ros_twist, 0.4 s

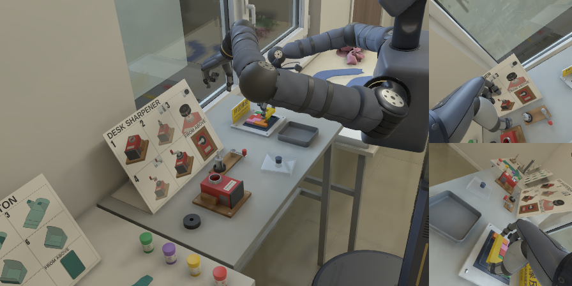R 527 -211 914, 0 2 -100, 14 99 2, 45, tips 15 5 125, 14 86 125, 6 45 63, -10 42 56, -22 42 51. L 581 101 1174, 0 0 -100, -100 4 0, 39, tips 15 -10 125, 15 -83 126, 6 -44 74, -10 -40 66, -21 -40 59. Base. Camera -20 1270 1832, 40 -73 -55, -90 -43 -8

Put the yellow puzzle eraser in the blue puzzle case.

right_twist: {linear: {x: -0.001, y: 0.001, z: -0.024}, angular: {x: 0.00, y: -0.01, z: 0.01}}
right_gripper: {position: 0.030}
right_thumb: {thumb_x: 0.000, thumb_y: 0.000, thumb_z: 0.000}
right_index: {index_x: 0.000, index_y: 0.000, index_z: 0.000}
right_middle: {middle_x: 0.000, middle_y: 0.000, middle_z: 0.000}
right_ring: {ring_x: 0.000, ring_y: 0.000, ring_z: 0.000}
right_little: {little_x: 0.000, little_y: 0.000, little_z: 0.000}
left_twist: {linear: {x: 0.000, y: 0.000, z: 0.000}, angular: {x: 0.00, y: 0.00, z: 0.00}}
left_gripper: {position: 0.038}
left_thumb: {thumb_x: 0.000, thumb_y: 0.000, thumb_z: 0.000}
left_index: {index_x: 0.000, index_y: 0.000, index_z: 0.000}
left_middle: {middle_x: 0.000, middle_y: 0.000, middle_z: 0.000}
left_ring: {ring_x: 0.000, ring_y: 0.000, ring_z: 0.000}
left_little: {little_x: 0.000, little_y: 0.000, little_z: 0.000}
cmd_vel: {linear: {x: 0.000, y: 0.000}, angular: {z: 0.000}}
